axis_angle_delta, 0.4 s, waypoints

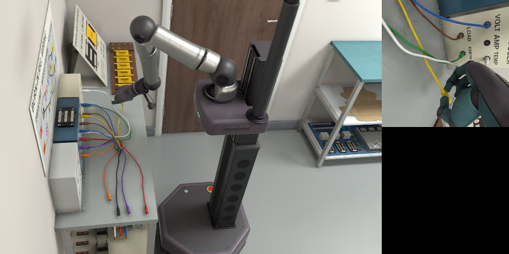R 458 -268 58, 19 -58 -79, 95 32 0, 1, tips 17 34 106, 19 57 108, 7 45 63, -10 42 56, -22 42 51. Base. Camera 494 1208 1295, -20 -70 -68, -98 17 11

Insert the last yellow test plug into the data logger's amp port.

position: -1.6 3.4 6.1; rotation: 0.03 0.02 1.00 21.8; gripper: 0.1; thumb: 0.1 0.9 -0.4; index: 0.1 -0.9 -0.4; middle: 0.0 0.0 0.0; ring: 0.0 0.0 0.0; little: 0.1 -0.1 0.1
base: 0.0 0.0 0.0
